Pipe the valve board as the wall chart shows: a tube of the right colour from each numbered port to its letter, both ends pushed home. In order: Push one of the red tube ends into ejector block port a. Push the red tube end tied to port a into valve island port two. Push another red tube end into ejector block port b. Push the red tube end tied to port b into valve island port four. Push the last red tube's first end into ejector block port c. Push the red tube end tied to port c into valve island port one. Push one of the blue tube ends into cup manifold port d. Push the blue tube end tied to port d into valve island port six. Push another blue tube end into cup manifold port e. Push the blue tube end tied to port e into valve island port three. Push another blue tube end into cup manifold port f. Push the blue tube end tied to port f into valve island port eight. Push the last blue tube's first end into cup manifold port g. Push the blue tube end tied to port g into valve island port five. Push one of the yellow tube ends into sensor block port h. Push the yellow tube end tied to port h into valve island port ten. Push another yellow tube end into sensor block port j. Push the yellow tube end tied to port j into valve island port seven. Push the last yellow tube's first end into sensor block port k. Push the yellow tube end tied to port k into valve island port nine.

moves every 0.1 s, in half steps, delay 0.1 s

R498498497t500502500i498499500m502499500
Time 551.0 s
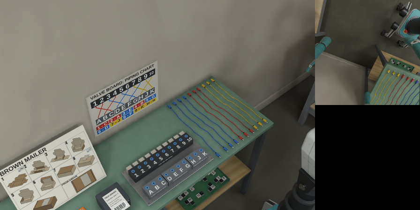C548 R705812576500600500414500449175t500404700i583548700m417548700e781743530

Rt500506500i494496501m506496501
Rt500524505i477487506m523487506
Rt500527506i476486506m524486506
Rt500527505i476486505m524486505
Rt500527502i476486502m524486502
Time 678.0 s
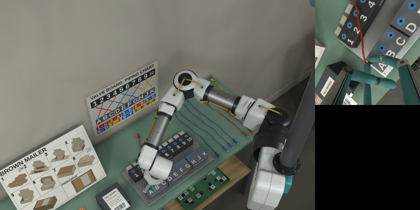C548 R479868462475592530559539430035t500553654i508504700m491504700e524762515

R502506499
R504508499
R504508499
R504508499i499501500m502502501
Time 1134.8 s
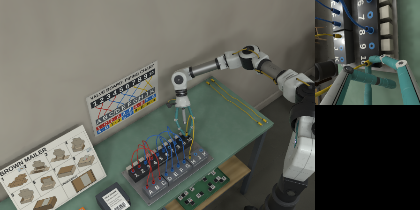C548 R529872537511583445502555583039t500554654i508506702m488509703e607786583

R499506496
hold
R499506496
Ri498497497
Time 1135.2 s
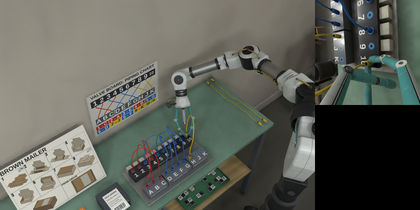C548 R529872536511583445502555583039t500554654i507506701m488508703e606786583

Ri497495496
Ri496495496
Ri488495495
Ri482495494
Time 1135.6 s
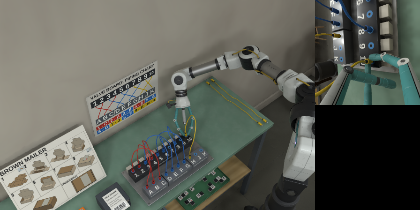C548 R529873537511583445502555584038t500554654i512503700m492506701e606786583

Ri491499496m493504500
Ri496501497m491505500
Ri502504498m493505499
Ri511505501m494505499
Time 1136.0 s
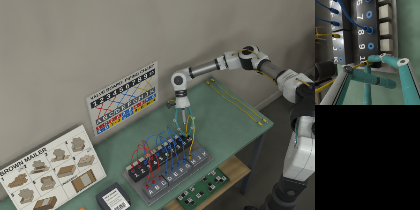C548 R529873536511583445502555584041t500554654i508503697m484510702e606787583

Ri511504502m500501499
Ri505502502m502498500
Ri499501501m504497499
hold
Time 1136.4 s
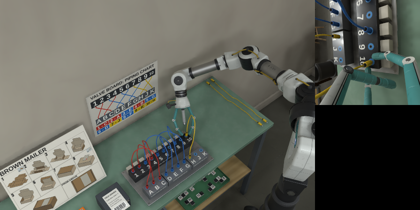C548 R529873536511583445502555584050t500554654i518508699m483511701e606787583

Rm501499499
Ri499500500
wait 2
R504490495508500504500
R507482493516500509500
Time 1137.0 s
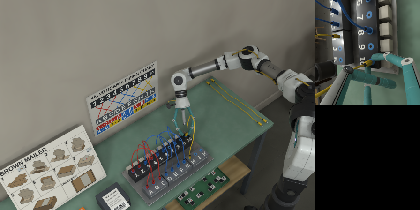C548 R529873536511583445502555584046t500554654i516508700m485509700e607786583

R509476489520498513500
R512474489520498513500
R511476491519498511500
R507478493517500511500
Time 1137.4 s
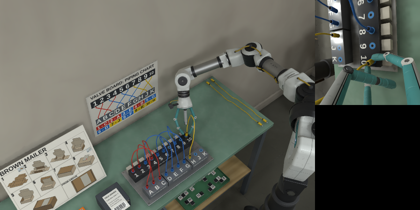C548 R530870536505589455498545589046t500554654i516508700m485509700e611781586

R506484494513500508500
hold
hold
hold
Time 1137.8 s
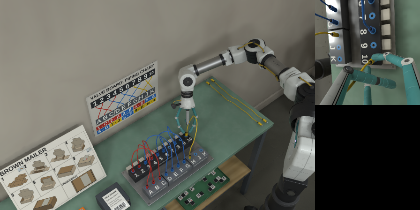C548 R530868536501592461496539592046t500554654i516508700m485509700e612779587

Ri492496500m508495500
hold
Rm506496500
hold
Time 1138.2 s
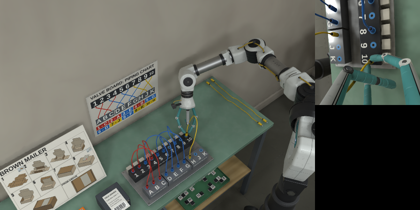C548 R530868536501592461496539592037t500554654i510505700m491506700e612779587

Ri497499499m502498499
Ri496499499m504498499
Ri495498498
Ri493498498m506498498
Ri492498498
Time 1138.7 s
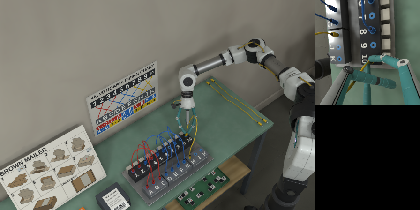C548 R530868536502592461496539592035t500554654i509504700m492504700e612779587

Ri491498497m507499498
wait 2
R501502497
R499506498
R499508498
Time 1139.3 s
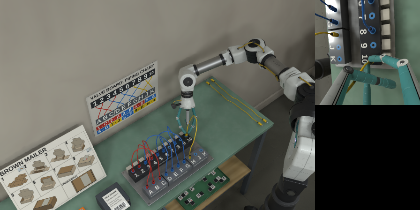C548 R530869536501592461496539592035t500554654i508504700m491503700e612779587

R497510499i499501500m502503500
R497510499i499503500m503505500
Ri498505501m504507500
R502510499i498506501m505509500
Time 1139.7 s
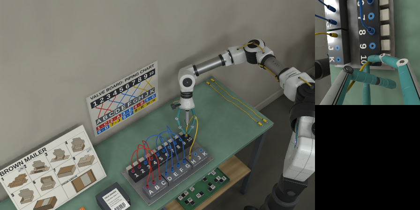C548 R529870536501592461496539592034t500554654i508503699m492502699e611780586

R502512499i497507502m505511501
R503514501i495506501m505511501
R503516501
R503518501501500497500
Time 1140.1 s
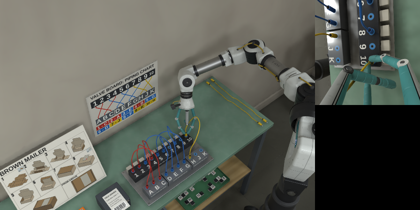C548 R529870536501592461496539592036t500554654i509505700m492505699e611780586

R503518501
hold
R503514501
hold
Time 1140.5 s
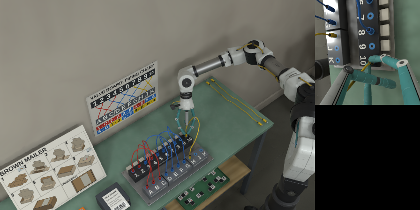C548 R529870536502592460496540592036t500554654i508505700m492506700e611780586

hold
R503506501i499499498m502498499
R504500499i499498498m503497499
Ri498498497m503496499
R502496496i497501498m504499499
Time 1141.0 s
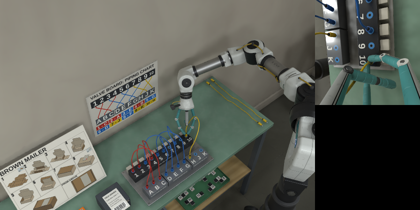C548 R529871536502592461497539592034t500554654i509502699m492502699e611780586

Ri495503499m504501500
Ri494505501m504504500
hold
hold
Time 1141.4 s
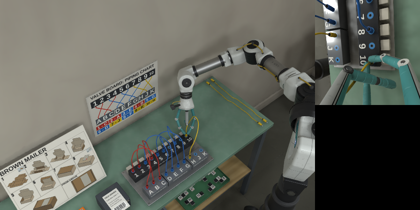C548 R529870536502592461496539592034t500554654i508504699m493503700e611780586

Ri511505499m488506499
Ri510503497m490504497
Ri510503497m490503497
Ri505502500m495503500
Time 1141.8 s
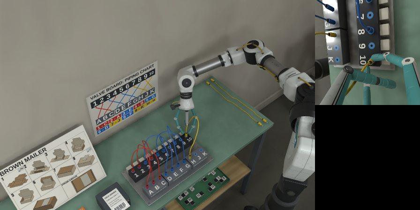C548 R529871536502592461497539592047t500554654i516508698m484507698e611780586

Ri501502502m499503502
Ri499501502
Ri498500501m502500501
hold
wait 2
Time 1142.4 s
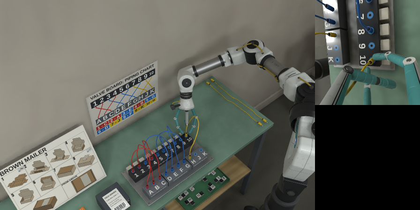C548 R529871536502592461497539592049t500554654i518510699m482510699e611780586

R502496499501500502500
R502492499
hold
R502494499501500502500
hold
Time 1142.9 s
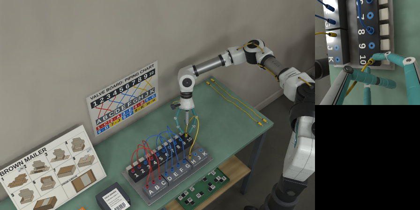C548 R529870536502592461496539592049t500554654i518510699m482510699e612780586

hold
hold
Ri490495500m510495500
hold
hold
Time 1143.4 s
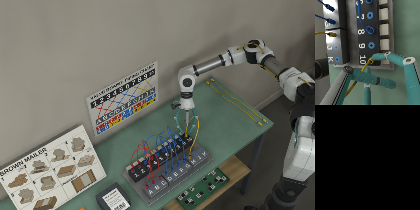C548 R529870536501592461496539592047t500554654i516509699m484509699e612780587

hold
Ri498499500m502499500
Ri496498500m503498500
Ri495498500m504498500
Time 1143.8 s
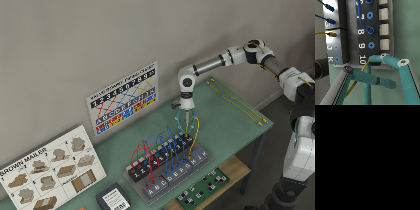C548 R529870536501592461496539592036t500554654i509505699m491505700e612780587

Ri494498500m506498500
Ri493498499m507498499
Ri493499498m508499498
hold
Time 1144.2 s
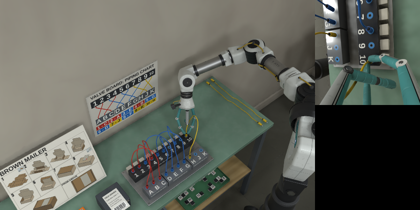C548 R529870536501592461496539592035t500554654i508503701m491504701e612780587

hold
R501502494
R501504494
R501506494
R501508497
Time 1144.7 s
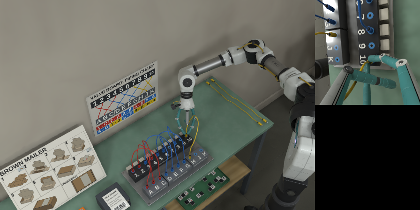C548 R529870536501592461496539592035t500554654i508503701m491503701e612780586

R501508497i499502498m502502498
R501510497i498504498m503503497
Ri497506497m504506496
R501508497i496507499m505507498
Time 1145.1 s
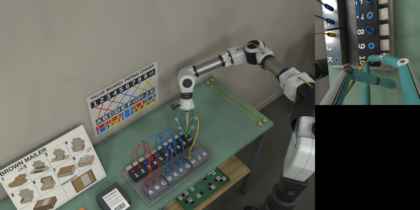C548 R529871536501592461496539592035t500554654i509503698m491503698e611780586

R502508499i495508500m507508500
Ri494507502m509507502
hold
hold
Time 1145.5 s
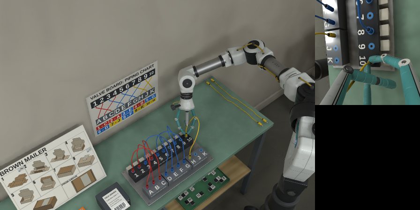C548 R529871536501592461496539592036t500554654i509505699m491505699e611780586

R502510499i498498501m503499501
Ri497497500m504498500
R502506496m506499500
R503498493i496501500m507502500
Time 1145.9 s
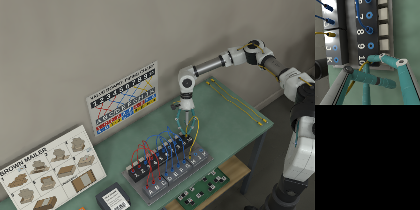C548 R529871536501592461496539592035t500554654i508501700m491501700e611780586

R503494493i495504500m509505500
Ri494506499m510507499
R501498494
hold
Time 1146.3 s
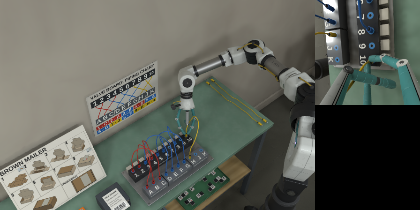C548 R529870536501592461496539592036t500554654i509505701m492505701e612780586

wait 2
Ri510506500m487507500
Ri513507500m489506499
Ri513506500m489506499
Ri504501500m495502499
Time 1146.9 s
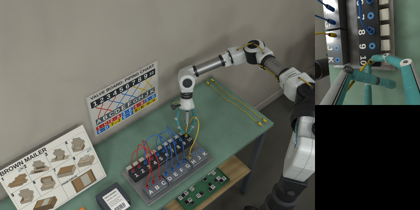C548 R529870536501592461496539592049t500554654i516511700m484511701e611780586

Ri497498499m500499500
Rm502498500
Ri497498499
hold
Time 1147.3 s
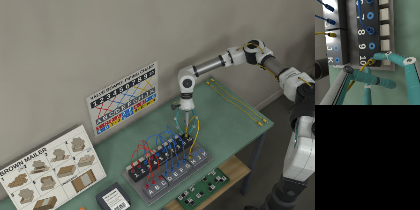C548 R529871536501592461496539592051t500554654i518511700m482511700e611780586

Rm501499500
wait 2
R502480513503500501500e505486504
R500460529506500501500
R499430549513500501500
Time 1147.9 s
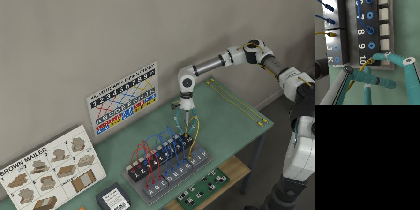C548 R529869537501592462496538592049t500554654i518510699m483510700e612780586

R505416559516500499500
R530418567508510490500
R560436566497522481500
R592462552497538466500
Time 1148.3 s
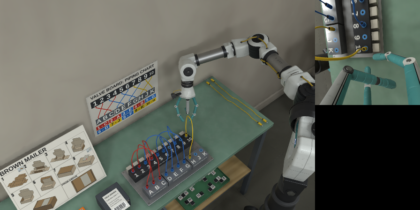C548 R533856549503594467502533594049t500554654i518510699m483510700e618772589

R608482532505550456500e546482515
R610496514516556448500
R604502508520560446500
R599506509521560445500
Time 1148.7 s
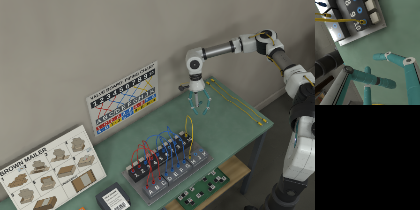C548 R552854554518593468539523589049t500554654i518510699m483510700e625769592

R595508509520560443500
R590508510520560443500
R588510509520560443500
R586510510521560445500
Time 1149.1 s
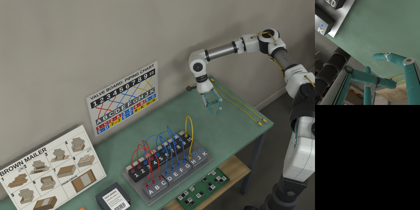C548 R567855556534589469568499574049t500554654i518510699m483510700e627769592

R587514512521560445500
R585514513521560445500e514508503
R586516515521560445500
R586516515521560445500
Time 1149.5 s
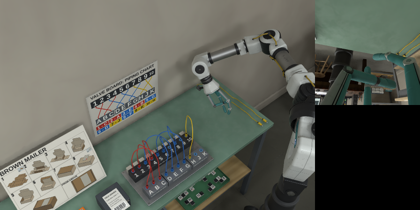C548 R582857558550579464584467544049t500554654i518510699m483510700e630771593

R589518515521560445500
R592522516521560445500
R593524517521560445500
R599528519520560446500
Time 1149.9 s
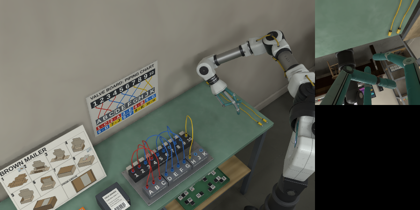C548 R598860560559566454577437508049t500554654i518510699m483510700e635773593

R603532521520560446500
R607540520519558449500
R607548520518552452500
R598556517515544461500
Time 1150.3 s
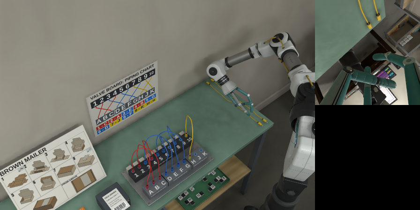C548 R615865563559554440552418477049t500554654i518510699m483510700e645776594

R586562515512532471500
R567564511508520483500
R550564507505510489500
R534554504e495532496
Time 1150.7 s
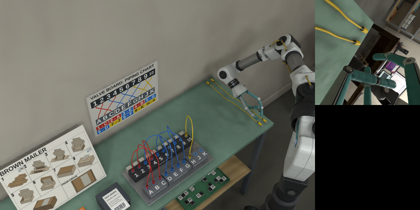C548 R629876565555548432532412464049t500554654i518510699m483510700e652780594

R522542500
R512526499
R506512498501500502500
hold
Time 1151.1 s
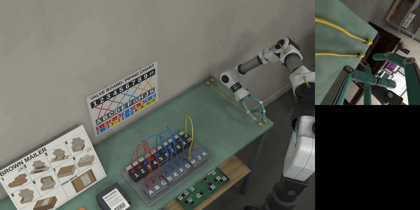C548 R632883566555547432530412463049t500554654i518510699m483510700e652784593

hold
hold
R501504497
R501510497500502500500
R501520494500504500500
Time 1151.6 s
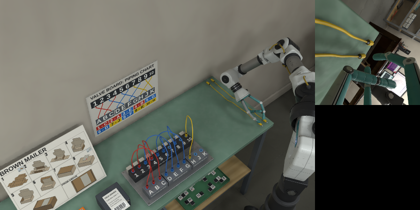C548 R632884566555548432530412463049t500554654i518510699m483510700e651784593

R501524494
R502524496
R501522497
R501516497
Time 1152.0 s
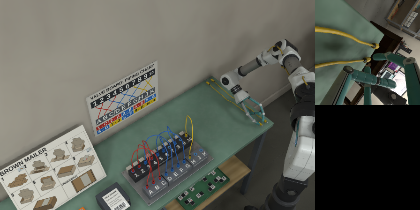C548 R632888566554548431530412463049t500554654i518510699m483510700e650786593

R501512497
hold
R501502497
hold
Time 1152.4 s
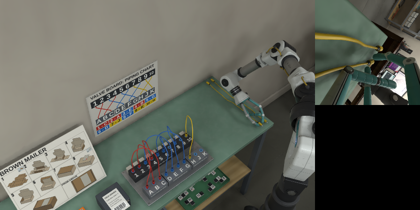C548 R632890566554548431530412462050t500554653i518510699m483510700e648787593

hold
hold
hold
Ri495497501m506496500
Ri496497501m505497501
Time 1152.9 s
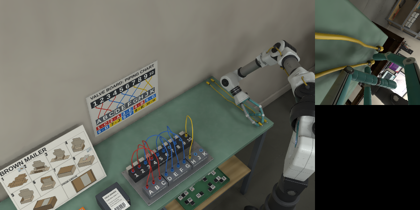C548 R632890566554548431530412462050t500554653i518510699m483510700e649787593

Ri495497501m505497500
Ri494496500m505497500
Ri494497499m507495499
Ri492495498m507495498
